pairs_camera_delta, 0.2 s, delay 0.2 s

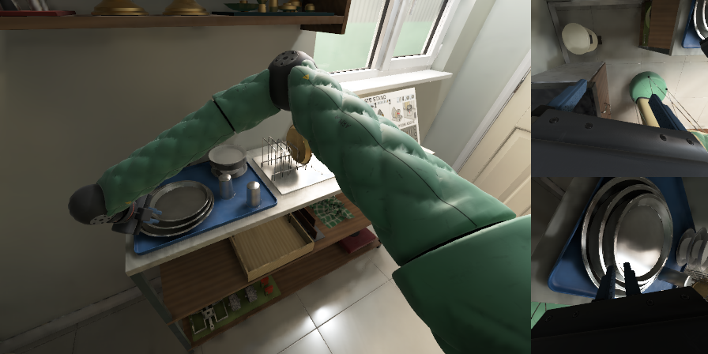R -341 123 660, 14 30 94, 20 -94 27, 16. L -591 93 302, -1 79 61, 98 -12 17, 110. Base. Camera 573, 1 -79 -62

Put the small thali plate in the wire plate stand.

R: position x=+2 y=+10 z=+22 | L: position x=+0 y=+0 z=+0 | base forward=+0 left=+0 turn_left=+0.0
